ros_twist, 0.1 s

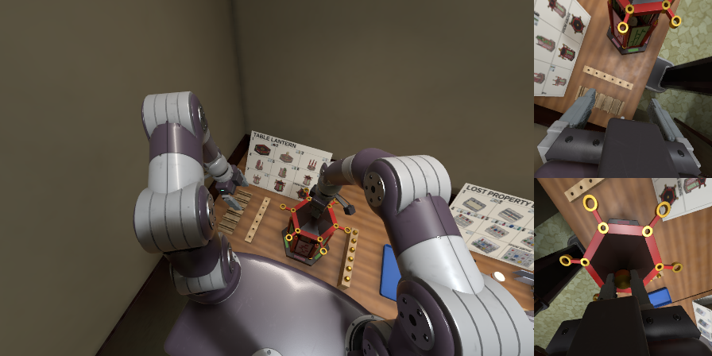R 401 -2 1123, 0 0 -100, 97 -25 0, 27. L 344 279 1133, 8 -35 -93, -98 -21 0, 94. Base. Camera 3 29 1816, 54 23 -81, 39 -92 0

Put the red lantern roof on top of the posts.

right_twist: {linear: {x: 0.000, y: 0.004, z: 0.000}, angular: {x: 0.00, y: 0.00, z: 0.00}}
right_gripper: {position: 0.000}
left_twist: {linear: {x: 0.000, y: 0.004, z: -0.001}, angular: {x: 0.00, y: 0.00, z: 0.00}}
left_gripper: {position: 0.094}
cmd_vel: {linear: {x: -0.018, y: -0.002}, angular: {z: 0.00}}
